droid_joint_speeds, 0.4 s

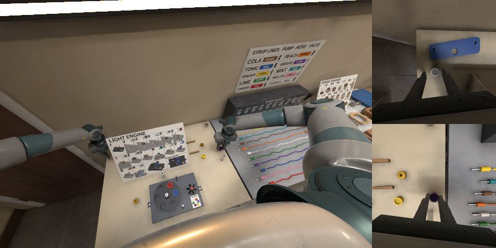R joints 65 59 -107 105 -117 58 -113, 476 -376 40, 0 0 -100, -18 -98 0, 28. L joints 75 40 -114 78 -96 54 -128, 627 335 42, 0 0 -100, 17 -99 0, 50. Torso joints 940. Base. Camera 131 -23 811, 62 -18 -76, -28 -96 0

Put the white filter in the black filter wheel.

[0.03, -0.18, -0.02, 0.50, -0.24, 0.32, 0.66, 0.84, 0.00, 0.00, 0.00, 0.00, 0.00, 0.00, 0.00, 0.61, -0.001, 0.000, 0.000, 0.000]
